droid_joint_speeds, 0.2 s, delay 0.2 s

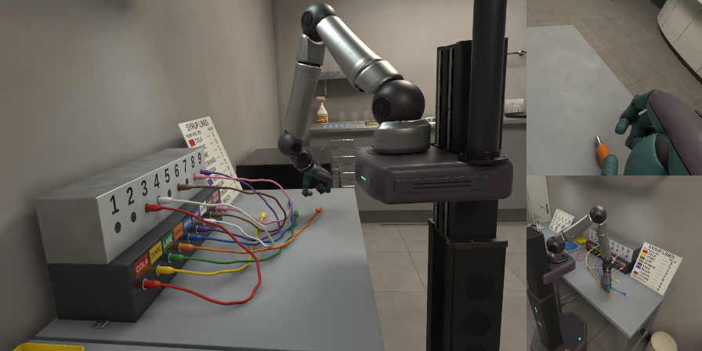R joints 55 49 11 116 103 -49 2, 233 -355 56, 9 -21 -97, -91 -42 1, 15, tips 17 26 106, 17 68 107, 6 44 74, -10 40 66, -22 40 59. Torso joints 806. Base. Camera 313 925 416, 7 -97 -21, -100 -6 -7

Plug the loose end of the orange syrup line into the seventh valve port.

[0.05, 0.15, 0.08, -0.34, 0.55, -0.28, 0.15, 0.85, 0.000, 0.000, 0.000, 0.000, 0.000, 0.000, 0.000, 0.000, 0.000, 0.000, 0.000, 0.000, 0.000, 0.000, 0.000, 0.000, 0.000, 0.000, 0.00]
